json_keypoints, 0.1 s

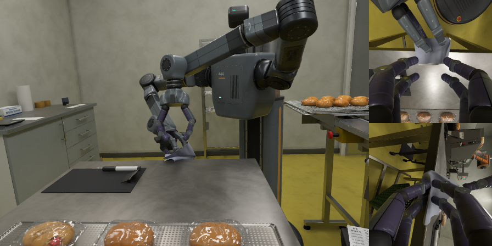R 474 42 856, 19 93 -31, 6 31 95, 0, tips 21 -7 177, 22 12 178, -22 9 177, -22 -9 177. L 512 67 948, 11 11 -99, -71 71 0, 56, tips 22 38 176, 22 -37 176, -22 -37 176, -22 37 176. Camera 1078 826 1192, -61 -76 -20, -77 63 -5
{"right": {"points": [450.8, -69.3, 893.9, 473.5, 39.2, 846.9, 474.7, 45.3, 865.9], "thumb": [21.5, -6.6, 177.0], "index": [22.1, 11.5, 177.6], "middle": [-22.1, 9.5, 177.4], "ring": [-22.1, -8.7, 177.4]}, "left": {"points": [499.3, 53.2, 1066.2, 485.2, 93.5, 947.8, 539.0, 39.9, 947.6], "thumb": [22.1, 37.9, 176.1], "index": [22.1, -37.2, 176.2], "middle": [-22.1, -37.3, 176.2], "ring": [-22.1, 37.2, 176.2]}}

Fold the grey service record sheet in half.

{"right": {"points": [450.8, -68.4, 893.3, 473.4, 40.0, 845.9, 474.7, 46.3, 865.3], "thumb": [22.0, 3.9, 172.3], "index": [22.1, -5.2, 170.5], "middle": [-22.1, -7.6, 169.4], "ring": [-22.1, 7.9, 170.0]}, "left": {"points": [499.3, 53.4, 1066.4, 485.2, 93.7, 948.0, 539.3, 39.9, 947.8], "thumb": [22.1, 38.3, 176.2], "index": [22.1, -37.6, 176.2], "middle": [-22.1, -37.6, 176.2], "ring": [-22.1, 37.5, 176.2]}}
